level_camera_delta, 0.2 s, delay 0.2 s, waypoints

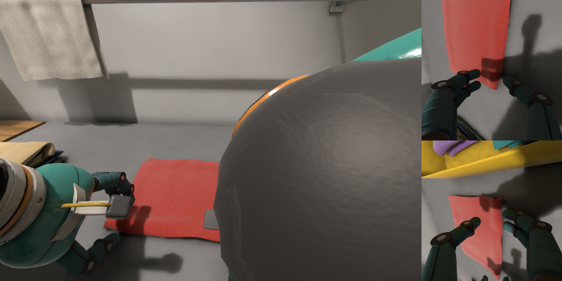R 45 235 159, 3 84 54, -7 54 -84, 38, tips 0 -28 145, 12 27 147, -12 27 147. L -144 236 173, 9 84 54, -4 54 -84, 38, tips 0 28 146, 12 -27 146, -12 -27 147. Base. Head 4 30. Camera 1059, 0 50 87, 100 0 0

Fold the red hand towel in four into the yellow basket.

R499484501500500499502t500499500i500501500m500501500 L499484502496494497502t500501500i500499500m500499500 B500500500 E498498
